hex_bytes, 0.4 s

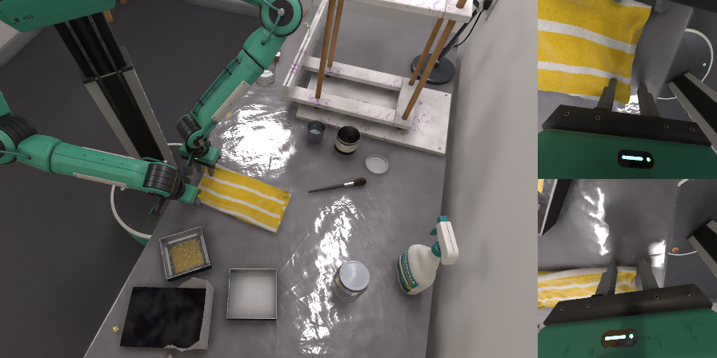R -252 932 488, 14 96 23, -94 6 34, 35. L -218 933 596, -2 100 3, -94 -2 35, 35. Camera 948, -1 86 52, 100 1 0

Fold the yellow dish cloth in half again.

7F380B7937A9830867AEE801800800800800800AE2
